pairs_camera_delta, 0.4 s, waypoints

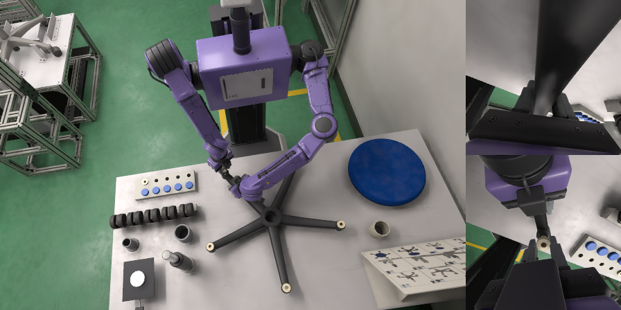R -39 56 1206, 10 44 89, -71 66 -25, 28. L 7 129 1264, -30 3 95, -72 65 -24, 36. Base. Camera 1211, -9 -45 -89

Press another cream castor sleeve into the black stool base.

R: position x=+2 y=+7 z=+10 grip=-28 | L: position x=+0 y=+0 z=+0 rotation rx=-0.1 ry=+0.1 rz=+0.6 grip=-10 | base forward=+0 left=+0 turn_left=+0.0
